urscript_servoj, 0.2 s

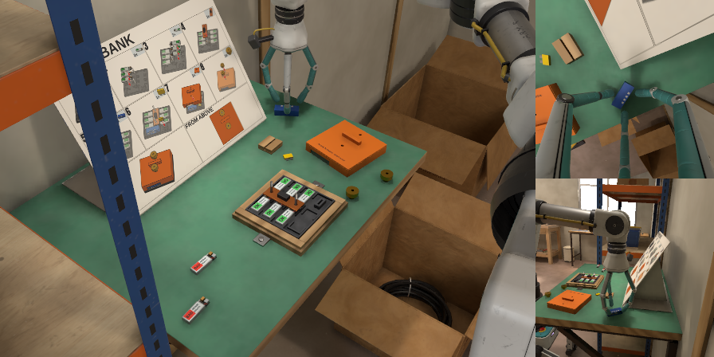R joints 111 60 -114 62 -79 84 -118, 623 -494 878, 0 0 -100, 46 -89 0, 47, tips 0 -30 199, 26 15 200, -26 15 199. Torso joints 274. Camera 94 429 1582, 40 -63 -66, -85 -53 -1
servoj([1.9345, 1.0433, -1.9876, 1.0761, -1.3745, 1.4657, -2.0528])
rq_move(187)
set_thumb([0.000, -0.030, 0.199])
set_index([0.026, 0.015, 0.200])
set_middle([-0.026, 0.015, 0.199])
set_torso([0.274])

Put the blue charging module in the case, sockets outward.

servoj([1.9232, 1.0448, -1.9880, 1.0778, -1.3738, 1.4546, -2.0440])
set_index([0.026, 0.015, 0.199])
